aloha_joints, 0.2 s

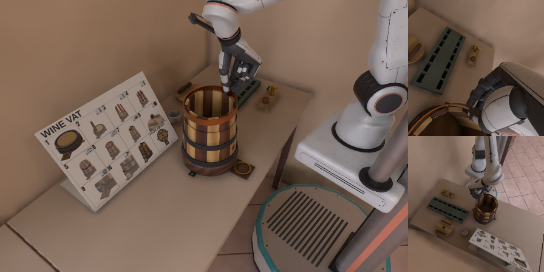R joints -43 8 102 -51 105 104, 439 260 1024, 0 22 -98, -1 -98 -22, 0, tips 22 59 174, 33 78 177, 9 78 176, -14 61 79, -32 59 72. Torso joints 483. Camera -69 865 1533, 53 -51 -68, -69 -72 0
[-0.751, 0.147, 1.787, -0.882, 1.829, 1.817, 0.00, 0.022, 0.059, 0.174, 0.033, 0.078, 0.177, 0.009, 0.078, 0.176, -0.014, 0.061, 0.079, -0.032, 0.059, 0.072, 0.483]

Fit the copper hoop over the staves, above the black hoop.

[-0.751, 0.147, 1.784, -0.885, 1.834, 1.814, 0.00, 0.023, 0.065, 0.172, 0.033, 0.075, 0.176, 0.008, 0.074, 0.174, -0.015, 0.061, 0.079, -0.031, 0.059, 0.073, 0.483]
